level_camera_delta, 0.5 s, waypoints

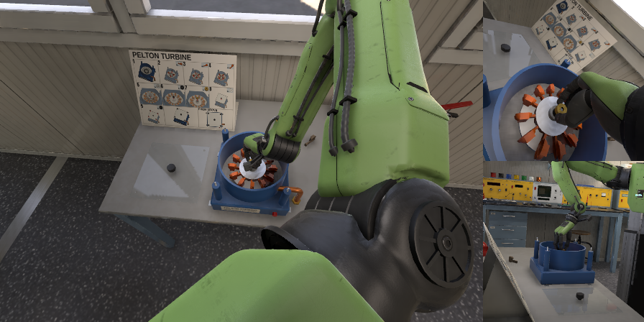R 38 569 366, 2 100 -1, -39 2 92, 19, tips 16 28 124, 25 61 126, 5 63 125, -10 43 56. Base. Head -37 57. Camera 705, 0 84 54, 100 0 0

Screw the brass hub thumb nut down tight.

R501501500500500500522t500491500i500514499m500511500r500499506 B500500500
